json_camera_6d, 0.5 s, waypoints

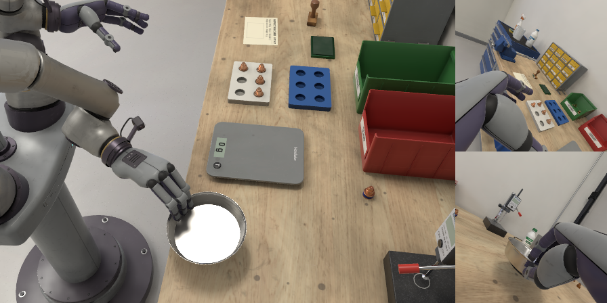R -88 105 830, 53 77 35, 59 -3 -81, 0, tips 17 48 136, 23 63 138, 5 62 137, -13 67 134. L -223 -269 954, 86 51 7, -34 66 -67, 106, tips 17 12 136, 28 -115 137, 5 -116 138, -18 -116 134. Camera 1674, 0 -64 -77
{"right": {"position": [-0.088, 0.105, 0.830], "rotation": [0.613, -0.632, 0.474, 0.589, -0.034, -0.808], "gripper": 0.000, "thumb": [0.017, 0.048, 0.136], "index": [0.023, 0.063, 0.138], "middle": [0.005, 0.062, 0.137], "ring": [-0.013, 0.067, 0.134]}, "left": {"position": [-0.223, -0.269, 0.954], "rotation": [0.382, -0.551, -0.742, -0.339, 0.663, -0.667], "gripper": 0.106, "thumb": [0.017, 0.012, 0.136], "index": [0.028, -0.115, 0.137], "middle": [0.005, -0.116, 0.138], "ring": [-0.018, -0.116, 0.134]}}

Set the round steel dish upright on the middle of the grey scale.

{"right": {"position": [-0.041, 0.027, 0.872], "rotation": [0.414, -0.727, 0.548, 0.666, -0.168, -0.726], "gripper": 0.000, "thumb": [0.020, 0.071, 0.125], "index": [0.022, 0.045, 0.131], "middle": [0.005, 0.054, 0.134], "ring": [-0.013, 0.064, 0.133]}, "left": {"position": [-0.223, -0.269, 0.954], "rotation": [0.382, -0.551, -0.742, -0.340, 0.663, -0.667], "gripper": 0.106, "thumb": [0.017, 0.012, 0.136], "index": [0.028, -0.115, 0.137], "middle": [0.005, -0.116, 0.138], "ring": [-0.018, -0.116, 0.134]}}
